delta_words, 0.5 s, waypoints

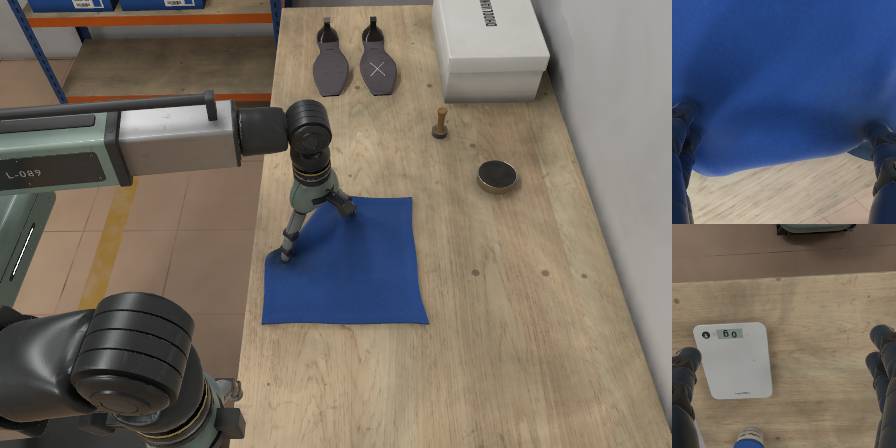R -133 572 158, 0 100 0, 1 0 100, 126, tips 0 -75 146, 12 74 147, -12 74 147. L -55 811 620, 0 100 0, -71 0 -70, 126, tips 0 75 146, 12 -74 147, -12 -74 147. Camera 829, -2 79 62, 100 3 0

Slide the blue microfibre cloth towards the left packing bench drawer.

R right 0 tipaway 0 L down 4 away 28 tipaway 0t500497502i500501500m500501500
